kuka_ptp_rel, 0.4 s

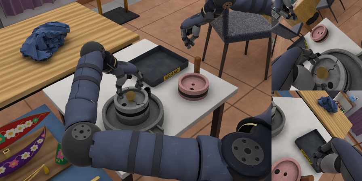R joints 94 47 -72 111 -104 80 -139, 538 -142 202, 0 0 -100, 92 39 0, 0, tips 15 56 119, 23 48 124, 5 39 119, -10 43 56, -22 42 51. L joints 100 47 -92 88 125 -71 -53, 538 161 152, 0 0 -100, 0 100 0, 60, tips 15 -9 124, 24 -83 126, 6 -85 125, -10 -40 66, -21 -39 59. Torso joints 555. Camera -87 582 785, 62 -44 -65, -63 -77 -8

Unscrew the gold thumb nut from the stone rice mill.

L: PTP_REL {A1 -1.78, A2 0.26, A3 -0.13, A4 0.68, A5 -1.02, A6 1.48, A7 -0.47}
L: GRIP(31.7)
L: SET_thumb({thumb_x 0.5, thumb_y -12.5, thumb_z -1.4})
L: SET_index({index_x -0.5, index_y 7.8, index_z -0.5})
L: SET_middle({middle_x 0.0, middle_y 7.7, middle_z -1.2})
L: SET_ring({ring_x 0.1, ring_y -0.5, ring_z -1.1})
L: SET_little({little_x -0.5, little_y 0.1, little_z -1.2})
